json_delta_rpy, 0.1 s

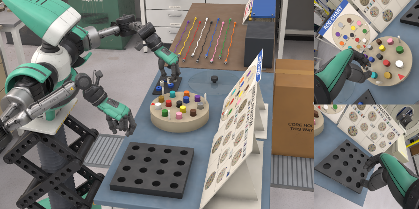R 433 -342 182, 0 -1 -100, 100 1 0, 31, tips 15 24 124, 23 70 125, 6 70 125, -10 40 66, -22 39 59. L 511 116 146, -1 0 -100, -96 28 1, 9, tips 15 -36 124, 23 -60 125, 6 -61 125, -10 -42 57, -22 -41 51. Base. Camera 849 -1540 1039, -20 83 -52, 98 20 -5

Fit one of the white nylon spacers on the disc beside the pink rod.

{"right": {"grip": 0.31}, "left": {"position": {"x": 4.3, "y": -23.0, "z": 0.3}, "rotation": {"roll": 0.5, "pitch": 0.0, "yaw": -1.2}, "grip": 0.00}}
